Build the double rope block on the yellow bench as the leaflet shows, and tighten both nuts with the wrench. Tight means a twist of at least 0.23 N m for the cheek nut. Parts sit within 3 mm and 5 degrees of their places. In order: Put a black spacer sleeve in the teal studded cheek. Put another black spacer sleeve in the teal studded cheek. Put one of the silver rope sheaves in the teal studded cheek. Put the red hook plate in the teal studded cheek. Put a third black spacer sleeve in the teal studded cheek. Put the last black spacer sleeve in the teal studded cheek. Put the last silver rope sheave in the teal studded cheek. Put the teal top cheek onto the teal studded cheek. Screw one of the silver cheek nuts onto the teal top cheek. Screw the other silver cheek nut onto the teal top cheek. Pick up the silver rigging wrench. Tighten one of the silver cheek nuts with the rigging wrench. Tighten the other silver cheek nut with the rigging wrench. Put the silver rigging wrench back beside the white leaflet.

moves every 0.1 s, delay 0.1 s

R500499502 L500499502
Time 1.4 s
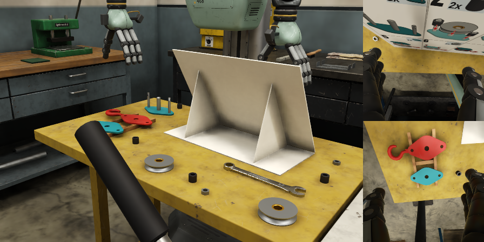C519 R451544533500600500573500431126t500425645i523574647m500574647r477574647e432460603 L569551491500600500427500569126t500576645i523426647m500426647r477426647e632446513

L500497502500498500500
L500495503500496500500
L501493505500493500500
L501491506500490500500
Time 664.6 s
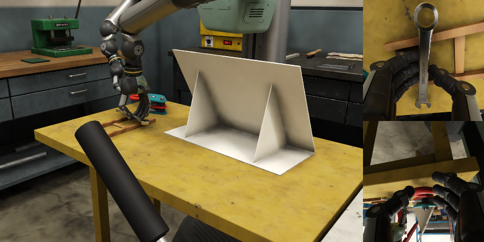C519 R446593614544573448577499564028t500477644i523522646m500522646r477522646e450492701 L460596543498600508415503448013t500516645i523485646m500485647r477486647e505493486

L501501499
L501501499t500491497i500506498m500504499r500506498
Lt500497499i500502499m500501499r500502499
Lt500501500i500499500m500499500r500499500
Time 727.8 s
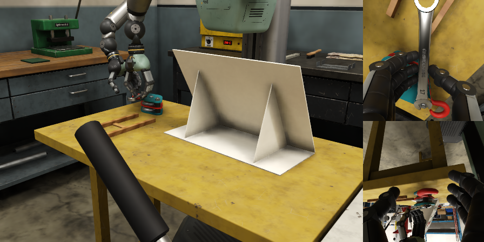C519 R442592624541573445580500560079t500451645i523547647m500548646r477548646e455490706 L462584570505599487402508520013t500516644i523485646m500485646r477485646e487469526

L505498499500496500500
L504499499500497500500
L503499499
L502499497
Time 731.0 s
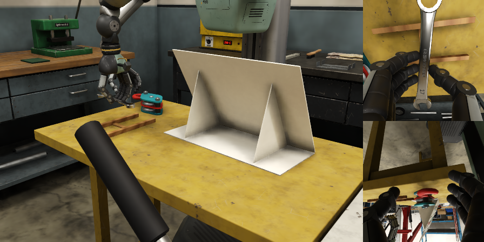C519 R442592624541573445580500560079t500451645i523547647m500548646r477548646e455490706 L446578532503600501424503435013t500516644i523485646m500486646r477486646e498471495

L502499474500481501500
L505500474500482501500
L508501474500482501500
L510501473500481500500
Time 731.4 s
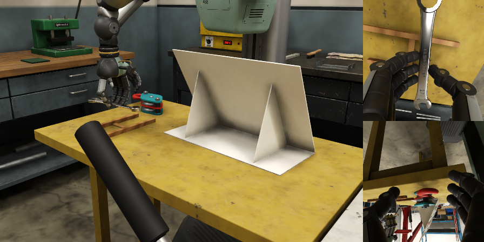C519 R442591624541573445580500560079t500451645i523547647m500548646r477548646e455490706 L446579521502600502445502416013t500516644i523485646m500486646r477486646e503473488

L513501474500482500500
L515501474500482500500
L516501475500482500500
L517501475500482500500
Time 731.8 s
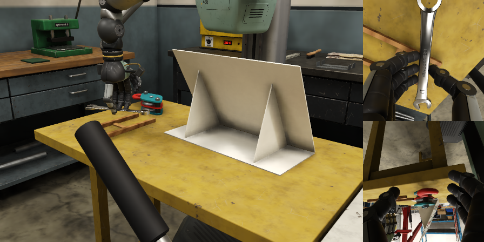C519 R442591624541573445580500560079t500451645i523547647m500548646r477548646e455490706 L451580509501600502471503404013t500516644i523485646m500486646r477486646e510475479

L517500474500482500500e519501483
L517500474500481500500
L517501476500482500500
L518501476500482500500
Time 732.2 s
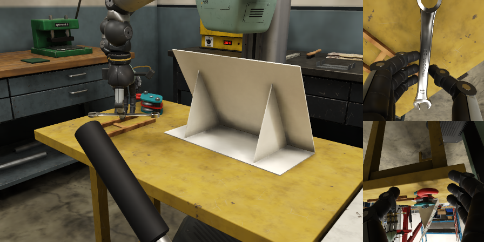C519 R442591624541573445580500560079t500451645i523547647m500548646r477548646e455490706 L458581498501600503499503400013t500516644i523485646m500486646r477486646e519476472

L519499476500481500500
L520499476500482500500
L521500476500482500500
L521501476500481500500e523502488
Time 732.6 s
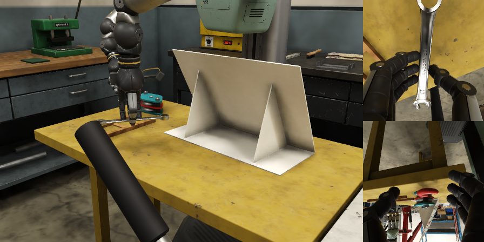C519 R442592624541573445580500560079t500451645i523547647m500548646r477548646e455490706 L466581487500600503527503404013t500516644i523485646m500486646r477486646e529477465

L521502477500482500500
L522502479500482500500
L523501480500482500500i500507497m500505498r500504499
L524501479500482500500e524501491
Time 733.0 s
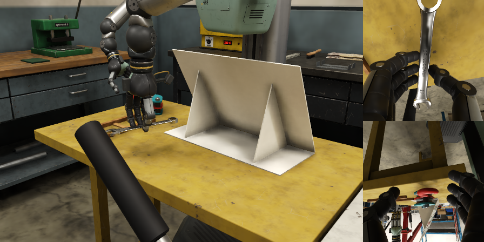C519 R442591624541573445580500560079t500451645i523547647m500548646r477548646e455490706 L475582477499600503553503415013t500516644i523485646m500486646r477486646e540479460

L525501479500482500500
L525501479500481500500
L524500479500481500500
L523499480499482500500
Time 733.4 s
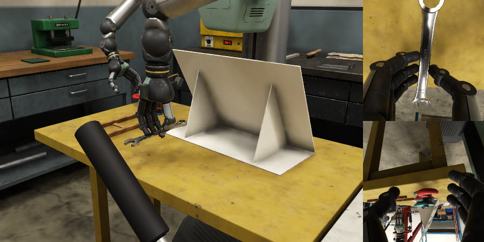C519 R442592624541573446580500560079t500451645i523547647m500548646r477548646e455489706 L485583468498600502575503434013t500516644i523486646m500485646r477485646e552480456

L524501480499482500500
L524501480500482500500
R501499500 L525500479500481500500
L523500480500482500500
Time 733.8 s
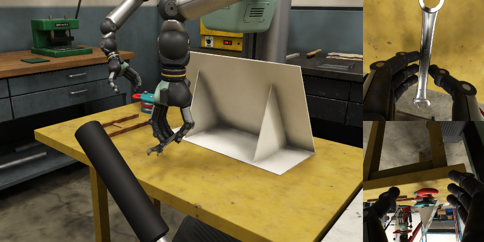C519 R442591624541573446580500560079t500451645i523547647m500548646r477548646e455489706 L496583458498600501591502458013t500516644i523486646m500485646r477485646e564481454

L523501481500482500500
L523502482500482500500e519499500
L524502483500482500500
L524502485499482500500
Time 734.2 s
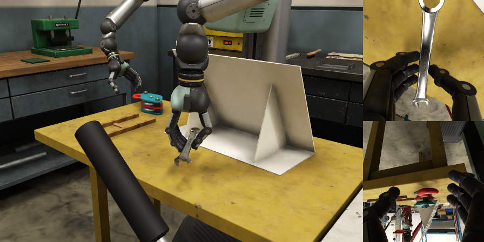C519 R442591623541573446580500560079t500451645i523547647m500548646r477548646e455489706 L506585450498600501599503485013t500516644i523486646m500485646r477485646e574482454

L525502486499482500500
L526502487500481501500
L527503488500482501500
L528503491500482500500
